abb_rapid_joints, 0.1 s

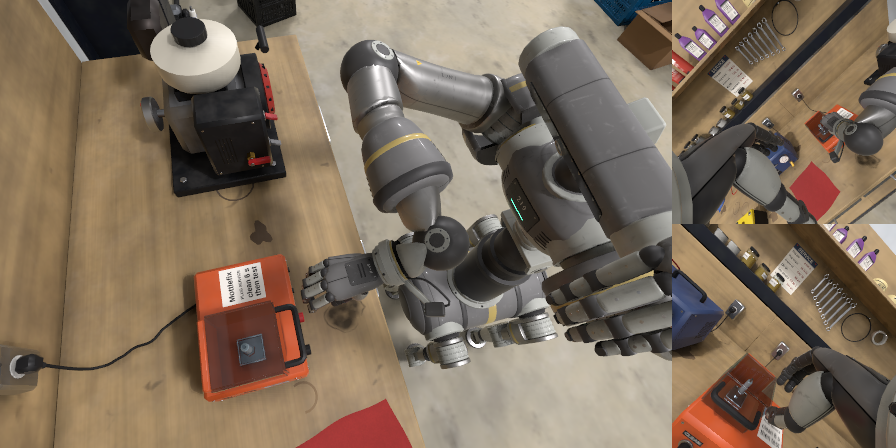R joints 129 12 -93 110 -129 93 -82, 592 87 291, 41 0 -91, 91 0 41, 27, tips 13 19 104, 18 59 105, 3 59 105, -10 60 102, -23 62 91. L joints 21 137 56 97 -50 96 -136, 384 197 574, 0 0 -100, -100 0 0, 81, tips 13 10 103, 18 -89 104, 3 -89 105, -11 -90 102, -24 -88 86. Torso joints 212. Camera 632 211 837, -15 -42 -90, -97 25 5
T_ROB_R: MoveAbsJ [128.5,11.8,-92.9,110.3,-129.3,92.9,-81.7], vmax, fine, tool0;
T_ROB_R: g_MoveTo 27.3;
T_ROB_R: Set_thumb [12.7,19.2,104.4];
T_ROB_R: Set_index [18.1,59.2,104.9];
T_ROB_R: Set_middle [2.9,59.0,104.7];
T_ROB_R: Set_ring [-10.3,59.8,102.3];
T_ROB_R: Set_little [-22.9,61.5,91.3];
T_ROB_L: MoveAbsJ [20.8,137.2,56.0,97.2,-50.3,95.5,-136.2], vmax, fine, tool0;
T_ROB_L: g_MoveTo 80.6;
T_ROB_L: Set_thumb [12.6,10.3,103.3];
T_ROB_L: Set_index [17.8,-89.0,104.3];
T_ROB_L: Set_middle [3.4,-89.5,105.3];
T_ROB_L: Set_ring [-10.6,-90.1,102.1];
T_ROB_L: Set_little [-23.6,-87.9,85.7];
Set_torso [212.1];

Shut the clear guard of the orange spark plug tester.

Stop;
